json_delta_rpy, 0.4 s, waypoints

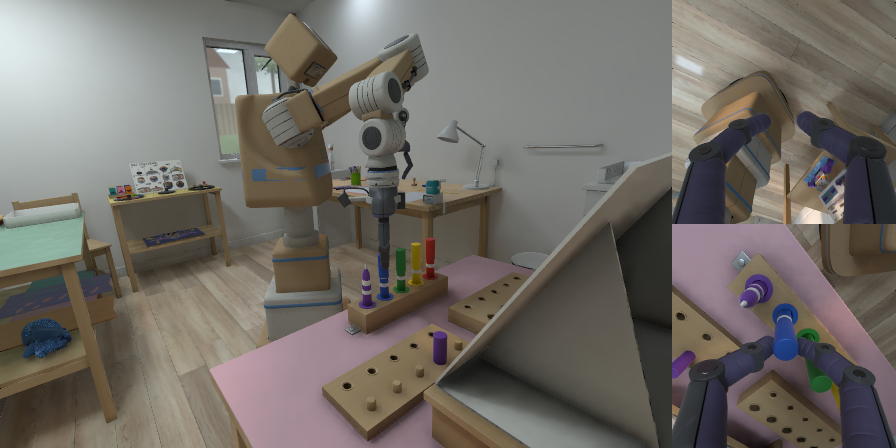R 226 -481 126, 0 0 -100, 16 99 0, 13, tips 0 -14 145, 0 15 146. L 398 274 197, 0 0 -100, 91 -42 0, 23, tips 0 20 146, 0 -20 147. Base. Camera 139 -1101 364, -1 97 -25, 100 -1 -6

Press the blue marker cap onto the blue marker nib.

{"right": {"position": {"x": 0.8, "y": 1.5, "z": -5.8}, "rotation": {"roll": -0.1, "pitch": 0.0, "yaw": 0.0}, "grip": 0.00, "thumb": {"thumb_x": 0.0, "thumb_y": 7.7, "thumb_z": -3.2}, "index": {"index_x": 0.0, "index_y": -10.2, "index_z": -3.8}}, "left": {"position": {"x": -0.2, "y": 0.8, "z": -0.1}, "thumb": {"thumb_x": 0.0, "thumb_y": 0.8, "thumb_z": 0.0}, "index": {"index_x": 0.0, "index_y": -0.9, "index_z": 0.0}}}
